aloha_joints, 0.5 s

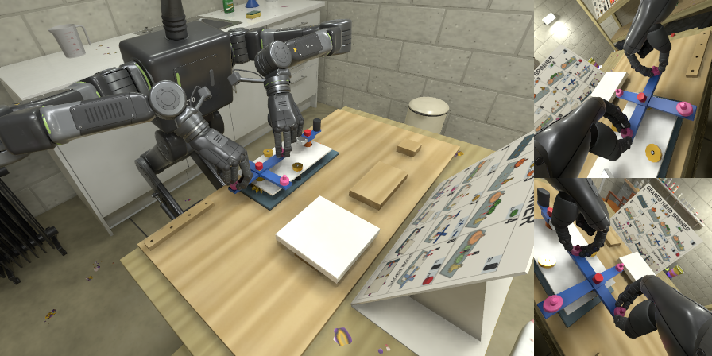R joints 119 61 -102 130 -108 63 -128, 451 -174 92, 2 0 -100, 92 39 2, 12, tips 14 32 124, 24 58 125, 6 61 125, -10 43 56, -22 41 51. L joints 105 29 -86 119 65 -72 60, 450 -14 91, 1 -1 -100, -82 57 -2, 12, tips 15 -33 124, 24 -60 125, 6 -60 125, -10 -43 56, -22 -41 51. Torso joints 182. Base. Camera 879 -467 519, -57 52 -64, 72 69 -8
[1.832, 0.501, -1.501, 2.072, 1.139, -1.265, 1.047, 0.13, 0.015, -0.033, 0.124, 0.024, -0.060, 0.125, 0.006, -0.060, 0.125, -0.010, -0.043, 0.056, -0.022, -0.041, 0.051, 2.083, 1.062, -1.774, 2.262, -1.890, 1.098, -2.235, 0.13, 0.014, 0.032, 0.124, 0.024, 0.058, 0.125, 0.006, 0.061, 0.125, -0.010, 0.043, 0.056, -0.022, 0.041, 0.051, 0.182, 0.000, 0.000, 0.000]

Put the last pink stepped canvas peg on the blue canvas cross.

[1.836, 0.501, -1.496, 2.073, 1.148, -1.272, 1.047, 0.00, 0.018, -0.060, 0.113, 0.021, -0.046, 0.120, 0.005, -0.046, 0.119, -0.011, -0.042, 0.056, -0.021, -0.041, 0.052, 2.089, 1.060, -1.768, 2.260, -1.874, 1.110, -2.239, 0.00, 0.017, 0.056, 0.115, 0.021, 0.047, 0.120, 0.005, 0.050, 0.120, -0.010, 0.042, 0.056, -0.021, 0.041, 0.051, 0.182, 0.000, 0.000, 0.000]
